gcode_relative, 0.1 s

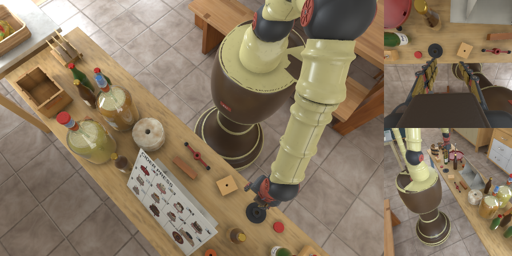R 439 332 254, 0 -1 -100, 1 -100 1, 62. Base. Camera 669 226 1191, -27 -25 -93, -68 74 0

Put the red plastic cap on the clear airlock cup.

G91 G1 X-2.4 Y21.8 Z-8.2
